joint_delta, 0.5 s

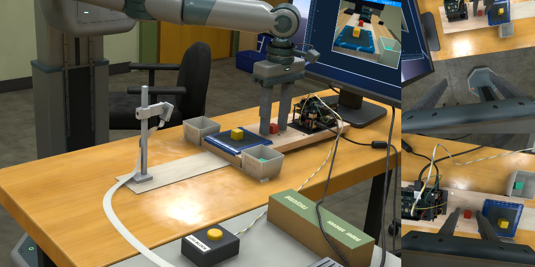R joints 86 -16 -88 23 -94 87 -141, 760 99 45, 0 0 -100, 0 -100 0, 50. L joints 103 45 -77 121 110 -104 80, 480 206 268, 0 0 -100, 0 -100 0, 128. Torso joints 758. Camera 1630 -854 544, -71 59 -38, 62 78 5

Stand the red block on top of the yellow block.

R500492500482501502490482
